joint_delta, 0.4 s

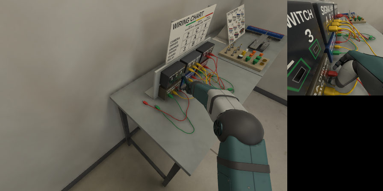R joints -47 55 70 13 70, 561 588 50, -15 67 -73, 96 -7 -26, 17, tips 15 24 125, 15 69 126, 7 44 69. Torso joints 598. Base. Head 53 49. Camera -12 235 698, 40 52 -75, 79 -61 0

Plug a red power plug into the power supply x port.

R509474529497492498t500500500i500500500m499498504 B500500500
